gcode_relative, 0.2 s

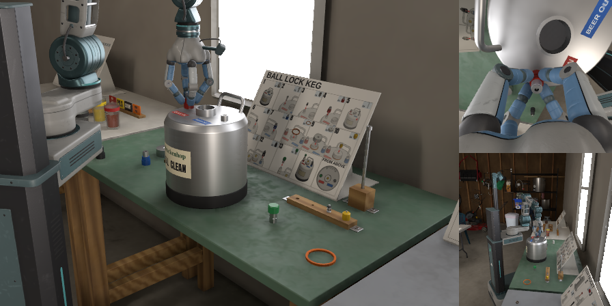R 208 -329 244, 0 1 -100, -41 91 0, 18, tips 0 -18 157, 20 0 157, 0 19 157, -17 0 157. Base. Camera -1043 -642 554, 93 15 -34, 16 -99 1

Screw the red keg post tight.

G91 G1 X-0.3 Y0.5 Z0.0 A-0.4 B0.4 C-5.2 S21.6
M100 (thumb) 0.0 -7.4 1.1
M100 (index) 8.4 0.0 2.1
M100 (middle) 0.0 9.4 2.2
M100 (ring) -8.3 0.0 2.1
